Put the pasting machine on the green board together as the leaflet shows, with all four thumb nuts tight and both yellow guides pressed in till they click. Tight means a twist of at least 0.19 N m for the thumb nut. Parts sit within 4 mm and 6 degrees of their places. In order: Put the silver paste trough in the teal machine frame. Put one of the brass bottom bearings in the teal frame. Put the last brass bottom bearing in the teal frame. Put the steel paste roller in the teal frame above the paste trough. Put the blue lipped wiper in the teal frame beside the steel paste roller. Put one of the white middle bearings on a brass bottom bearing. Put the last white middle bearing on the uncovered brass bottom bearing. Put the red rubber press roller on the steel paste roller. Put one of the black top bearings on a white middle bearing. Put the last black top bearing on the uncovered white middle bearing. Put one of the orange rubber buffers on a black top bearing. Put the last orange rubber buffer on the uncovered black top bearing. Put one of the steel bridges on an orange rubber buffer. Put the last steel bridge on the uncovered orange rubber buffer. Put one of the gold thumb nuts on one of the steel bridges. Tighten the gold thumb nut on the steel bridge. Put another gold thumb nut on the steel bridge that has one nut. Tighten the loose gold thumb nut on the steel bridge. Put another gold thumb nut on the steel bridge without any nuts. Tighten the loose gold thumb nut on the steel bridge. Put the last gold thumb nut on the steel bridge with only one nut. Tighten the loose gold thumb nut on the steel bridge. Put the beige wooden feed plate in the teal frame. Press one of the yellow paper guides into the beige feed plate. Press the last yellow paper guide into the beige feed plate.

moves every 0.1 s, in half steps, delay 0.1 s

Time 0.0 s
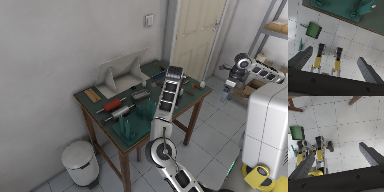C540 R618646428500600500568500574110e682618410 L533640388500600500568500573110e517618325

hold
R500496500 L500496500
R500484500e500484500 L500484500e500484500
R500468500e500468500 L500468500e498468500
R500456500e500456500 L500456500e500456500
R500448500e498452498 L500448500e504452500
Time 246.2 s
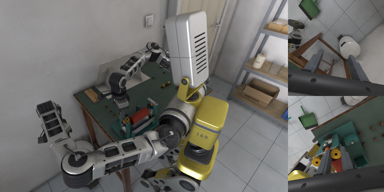C540 R475658401500600500463500593022e513598461 L411668365500600500405500531061e458615310

R500500500500612500500e511472489
R500500500500612500500
R500500500500614500500e513472487
R500500500500614500500
R500500500500612500500e514470481
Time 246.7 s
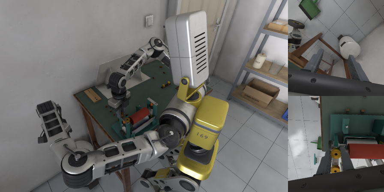C540 R475658401500600500563500578022e516590458 L411668365500600500405500531061e458615310

R500500500500612500500
R500500500500614500500e516468478
R500500500500606500500
R500500500500566500500
R500500500500524500514
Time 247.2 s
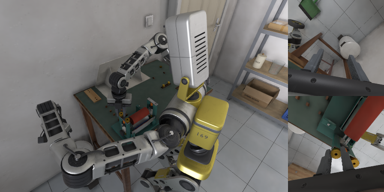C540 R475658401500600499600500497022e520582453 L411668365500600500405500531061e458614310

R500500500500504500509
hold
hold
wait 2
R500500500500452500500e495510508
R500500500500406500500
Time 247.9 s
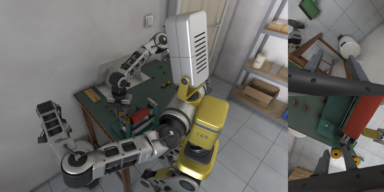C540 R475658401500600499599500486031e521582453 L411668365500600500405500531061e458614310

R500500500500388500500
R500500500500388500500e484530520
R500502500500388500500
R500500500500386500500e486528515
R500500502500386500500
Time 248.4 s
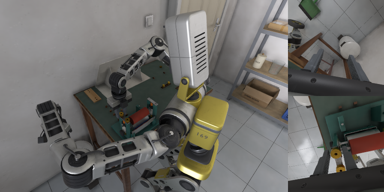C540 R475658401500600500567500574031e517589458 L411668365500600500405500531061e458614310

R500500500500388500500e489526511
R500502500500388500500
R500500500500386500500e489524507
R500500500500386500500
R500500500500388500500
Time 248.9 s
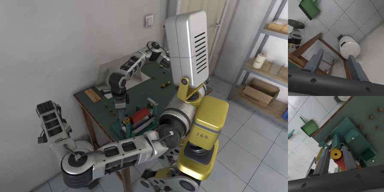C540 R475658401501600500468500595031e513597461 L411668365500600500405500531061e458614310

R500500500500388500500e492522503
R500500500500386500500
R500500500500386500500e494518503
R500500500500388500500
R500502500500388500500
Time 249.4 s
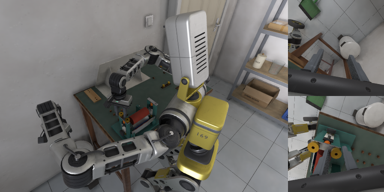C540 R475658401500600500402500519031e511603463 L411668365500600500405500531061e458614310

R500502500500386502500e496518504
R500500500500386502500
R500498500500388500500
R500500500500388500500e496516502
R500500500500386500500
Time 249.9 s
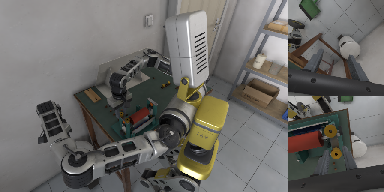C540 R475658401500600500435500424031e510609464 L411668365500600500405500531061e458614310

R500500500500386500500
R498500500500388500500e496510498
R500502498500388500500
R500500500500394502500
R500500500500432500500
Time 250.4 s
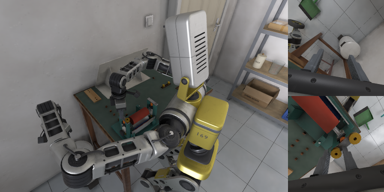C540 R475658401500600500534500406031e509612464 L411668365500600500405500531061e458614310

R500500500500476500487
hold
hold
hold
hold
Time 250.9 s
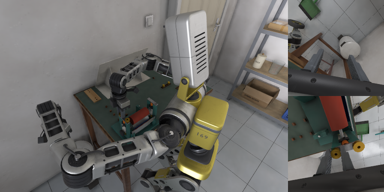C540 R475658401500600500560500420022e509614464 L411668365500600500405500531061e458614310

R500500500500500500493
R500500500500500500504
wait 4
R500500500500548500500e502486498
R500500500500594500500
R500500500500612500500
R500500500500612500500
R500500500500612500500e504482498
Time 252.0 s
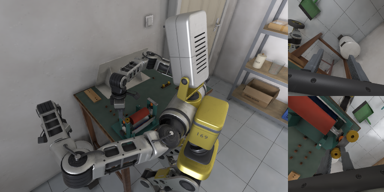C540 R475658401499600500499500400022e509611464 L411668365500600500405500531061e458614310

R500500500500614500500
R500500500500614500500
R500500500500614500500e504480496
R500500500500614500500
R500500500500612500500
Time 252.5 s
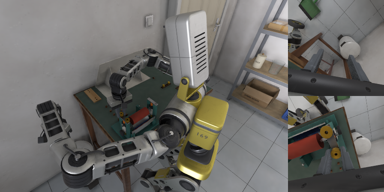C540 R475658401500600500412500452022e510607463 L411668365500600500405500531061e458614310

R500500500500612500500e505480494
R500500500500614500500
R500500500500614500500
R500500500500612500500e507478495
R500500500500612500500
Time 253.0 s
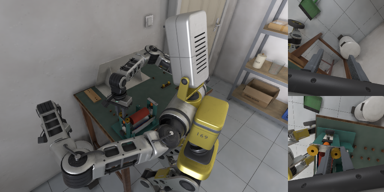C540 R475658401500600500410500543022e511602463 L411668365500600500405500531061e458614310

R500500500500614500500e509474493
R500500500500614500500
R500500500500614500500e511474493
R500500500500612500500
R500500500500612500500e511472487
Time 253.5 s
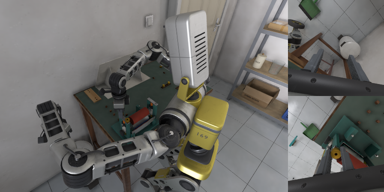C540 R475658401500600500504500600022e514595461 L411668365500600500405500531061e458614310

R500500500500614500500
R500500500500614500500e514470485
R500500500500612500500
R500500500500612500500e516468482
R500500500500614500500
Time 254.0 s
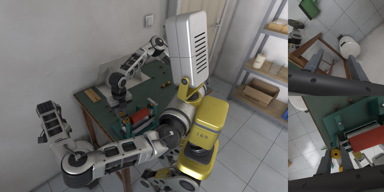C540 R475658401500600499589500546022e517588457 L411668365500600500405500531061e458614310

R500500500500606500500
R500500500500566500500
R500500500500524500515
R500500500500504500509
hold
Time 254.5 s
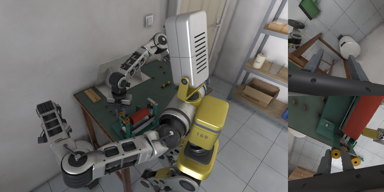C540 R475658401500600499599500486036e520583454 L411668365500600500405500531061e458614310

hold
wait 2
R500500500500452500500e495508506
R500500500500404500500
R500500500500386500500
R500502500500386500500e484530518
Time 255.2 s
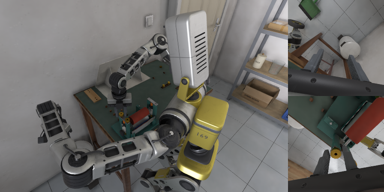C540 R475658401500600499598500521031e519585455 L411668365500600500405500531061e458615310

R500500500500386500500
R500500500500386500500e488526515
R500500502500386500500
R500500500500386500500
R500500500500386500500e489526509
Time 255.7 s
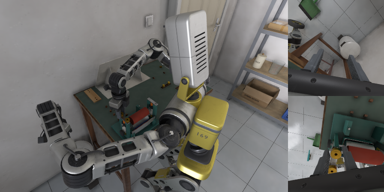C540 R475658401501600500529500596031e515593460 L411668365500600500405500531061e458614310

R500502500500386500500
R500500500500386500500e491522505
R500500500500386500500
R500500500500384500500
R500500500500384500500e494520503
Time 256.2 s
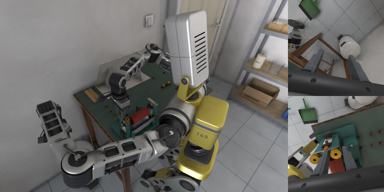C540 R475658401501600500430500572031e512600462 L411668365500600500405500531061e458614310

R500500500500386500500
R500500500500386500500
R500502500500386500500e496516504
R500502500500386500500
R500500500500386502500
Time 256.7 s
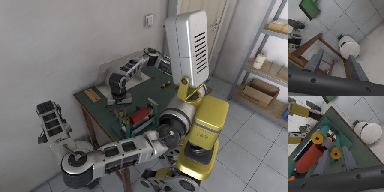C540 R475658401500600500404501473031e510606463 L411668365500600500405500531061e458614310

R500500498500384500500e496516500
R500500500500384500500
R500500500500394500500
R500500500500434500500
R500500500500476500469
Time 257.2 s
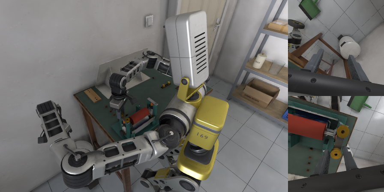C540 R475658401500600500476500403031e509611464 L411668365500600500405500531061e458615310

hold
R500500500
hold
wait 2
R500500500500546500500e504490502
R500500500500592500500
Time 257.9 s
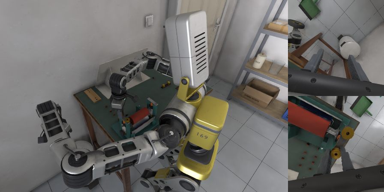C540 R475658401500600500486500401022e509611464 L411668365500600500405500531061e458615310

R500500500500608500500e504482498
R500500500500608500500
R500500500500610500500
R500500500500610500500e504480496
R500500500500610500500
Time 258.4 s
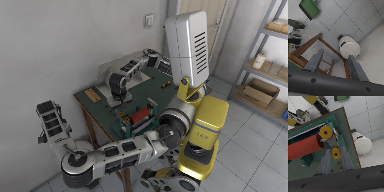C540 R475658401500600500412500453022e510608463 L411668365500600500405500531061e458615310

R500500500500610500500
R500500500500610500500e507478495
R500500500500612500500
R500502500500612500500
R500502500500610500500e507476493
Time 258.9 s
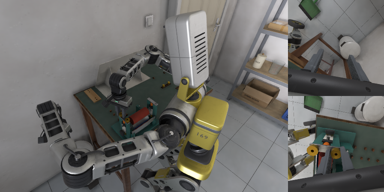C540 R475658401500600500414500552022e512602463 L411668365500600500405500531061e458615310

R500502500500610500500
R500502500500610498500
R500502500500610498500e509476491
R500502500500606500500
R500502500500588500500
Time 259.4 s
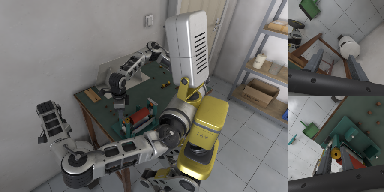C540 R475658401501600500490500600022e514596461 L411668365500600500405500531061e458614310

R500502500500564500500
R500500500500536500500
hold
hold
R500500500500502500515
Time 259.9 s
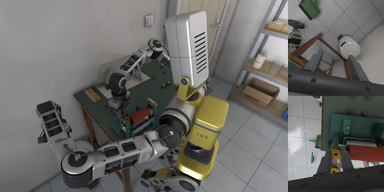C540 R475658401500600500547500588022e515593460 L411668365500600500405500531061e458615310

R500500500500502500510
hold
R500500500500500500500
hold
hold
R500482500e506488497 L500480500
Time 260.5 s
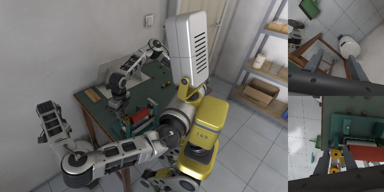C540 R475658401500600500548500588032e515593460 L411668365500600500405500531061e458614310

R500460500e511480495 L500456500
R500438500e513474495 L500430500
R500430500e513474493 L500420500
R500440500 L500430500
R500458500 L500452500
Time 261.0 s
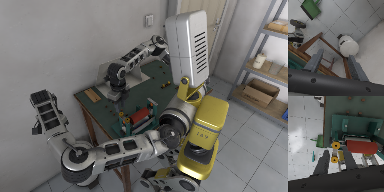C540 R475645401500600499548500588032e518588459 L411653365499600500405499531061e458610311

R500478500 L500476500
L500492500
R500500500
hold
hold
B495500506
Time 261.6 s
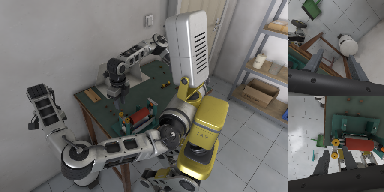C540 R475641401500600500548500588032e519586458 L411648365500600500405500531061e458608312

B488500516
B480500527
L502498496 B472499538
R500500498 B464498549
L502498496 B458498557
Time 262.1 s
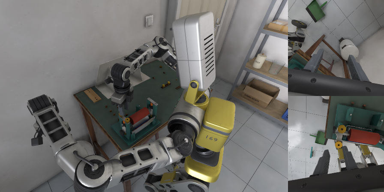C540 R482641388501600499540500592032e520586451 L422649347500600500403500522061e471608301

B453497564
R500498498 B448497570
L502500500 B445496575
B443496578
B443496579
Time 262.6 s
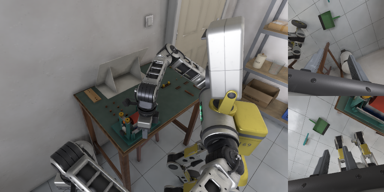C540 R510641357501600500515500599032e530586428 L463648301500600500400500497061e519608271

B444496578
B445496575
B448496571
B453497565
B458498558
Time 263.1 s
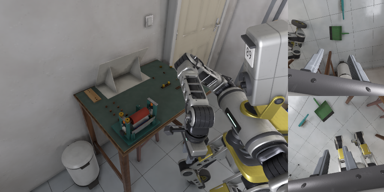C540 R548640333500600500486500599032e547586407 L518648266499600500405499469061e582608253

R498502502 B464498549
L498500502 B471499539
B479499529
B488500518
R496500502 L496502502
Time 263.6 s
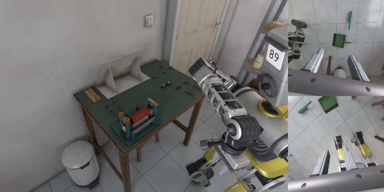C540 R571641325500600500471500596032e560586397 L552648254499600500411499455061e621608251

B500500495
B500500484
B500500475
L500498500 B500500466
B499500458
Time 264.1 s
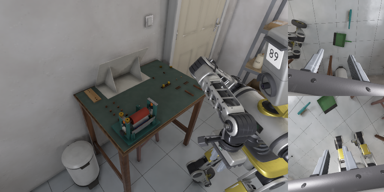C540 R569641329500600500476500597032e562586399 L546648259500600500409500459061e618608252

L498500502 B499500449
B500500442
R500500502 L498500502 B500500435
B500500430
B500500425
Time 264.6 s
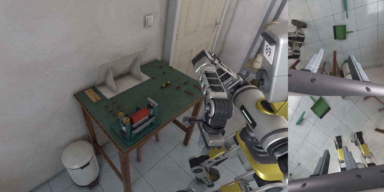C540 R560641345501600500497500600032e568586415 L523648283500600500402500479061e594608259

B500500422
L500500502 B500500420
B500500419
B500500419
B500500421
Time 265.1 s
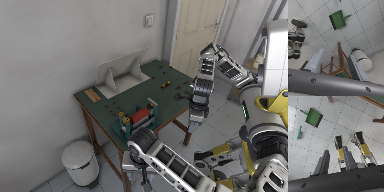C540 R555641371501600500527500596032e583586435 L500648322500600500400500509061e561608279

B500500424
B500500427
B500500432
L500500498 B500500438
B500500446
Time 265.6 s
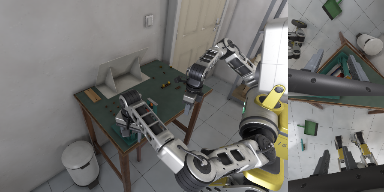C540 R556641393500600499550500587032e601586450 L492648360500600500406500534061e537608306

B500500453
B500500462
L500500498 B500500471
R498500498 B500500480
B500500490
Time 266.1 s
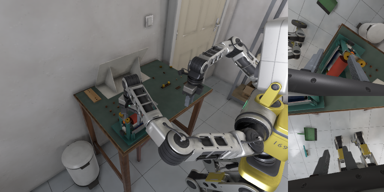C540 R560641407500600499564500577032e614586455 L491648384500600500413500549061e527608323

L500500498 B504500501
B514500515
B528501529
L496502500 B541502541
R496502500 B551502551
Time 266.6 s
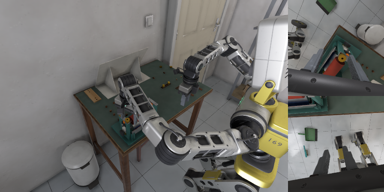C540 R555640408500600500562500579032e608586458 L487648384499600500411499547061e524608324

L498502498 B558503559
B561503563
L498502498 B561504563
B558503560
B552503554
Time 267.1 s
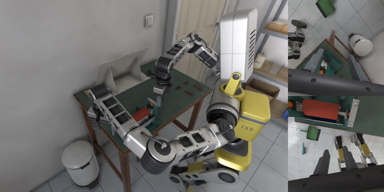C540 R522641406500600500541500591032e565586466 L461648365500600500403500524061e513608317

B542502544
B530501532
L502498502 B517500518
hold
hold
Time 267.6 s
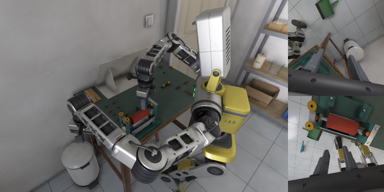C540 R505641401501600500529500596032e537586466 L450649354500600500401500512061e507608311

R502500500
hold
hold
hold
hold
R505506525500496500506
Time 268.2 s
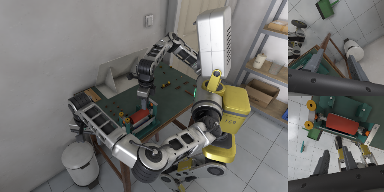C540 R505641401500600500529500596032e537586466 L450648354500600500401500512061e507608311

R510514555500490500500
R517522586500484500500
R521526605500478500500e524510601
R522528615500476500500e533514608
R524528617500476500500e539524607
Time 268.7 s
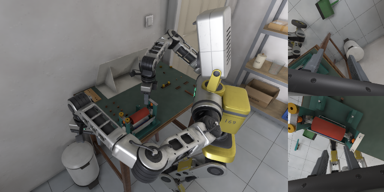C540 R509645418500600499518501598038e540588484 L450648354500600500401500512061e507608311

R524530617500478498500e546530601
R524530617502478498500e554532596
R524530617502476500500e561536589
R524528617502476500500e570538584
R524528617500478498500e575542576
